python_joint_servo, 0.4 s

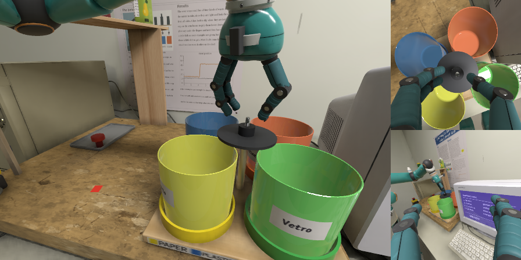R joints 8 30 50 119 -66 89 -125, 346 -343 304, 54 84 -7, 83 -55 -13, 126, tips 0 -75 146, 12 74 147, -12 74 147. L joints 79 49 -53 108 -110 97 -29, 492 117 197, 27 -2 -96, -16 -99 -3, 42, tips 0 29 145, 12 -28 147, -12 -32 147. Torso joints 474. Base. Head 30 23. Camera 188 47 282, 80 46 -39, 50 -86 0
right.servo_j([0.141, 0.524, 0.881, 2.081, -1.146, 1.561, -2.182])
right.gripper.move(0.126)
right.move_thumb(0.000, -0.075, 0.146)
right.move_index(0.012, 0.074, 0.147)
right.move_middle(-0.012, 0.074, 0.147)
left.servo_j([1.379, 0.853, -0.926, 1.891, -1.913, 1.694, -0.506])
left.gripper.move(0.042)
left.move_thumb(0.000, 0.029, 0.145)
left.move_index(0.012, -0.028, 0.147)
left.move_middle(-0.012, -0.032, 0.147)
torso.move(0.474)
base.move(0.000, 0.000, 0.000)
head.move(0.527, 0.401)

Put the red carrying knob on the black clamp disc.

left.servo_j([1.378, 0.955, -0.876, 1.848, -1.864, 1.735, -0.447])
left.gripper.move(0.066)
left.move_thumb(0.000, 0.042, 0.145)
left.move_index(0.012, -0.041, 0.147)
left.move_middle(-0.012, -0.041, 0.147)
head.move(0.528, 0.400)
